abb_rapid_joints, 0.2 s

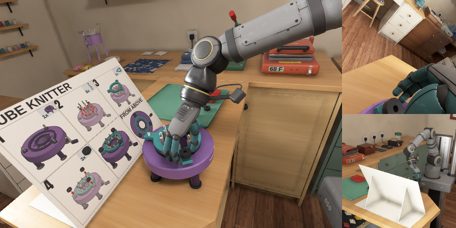R joints 30 18 17 96 34 56 -82, 507 -20 121, -1 -1 -100, 63 78 -1, 36, tips 13 15 105, 17 64 105, 3 63 105. Torso joints 539. Base. Camera 439 299 425, 23 -82 -52, -97 -20 -11
MoveAbsJ [29.9,17.6,16.9,96.0,34.1,56.2,-82.2], vmax, fine, tool0;
g_MoveTo 35.9;
Set_thumb [13.1,15.0,104.7];
Set_index [17.5,63.6,104.9];
Set_middle [3.1,63.4,105.4];
Set_torso [538.8];
Set_base [0.0,0.0,0.0];

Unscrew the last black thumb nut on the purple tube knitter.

MoveAbsJ [23.3,6.5,13.3,109.8,28.1,33.7,-47.5], vmax, fine, tool0;
Set_thumb [12.9,15.1,104.7];
Set_index [17.5,63.7,104.9];
Set_middle [3.1,63.5,105.4];
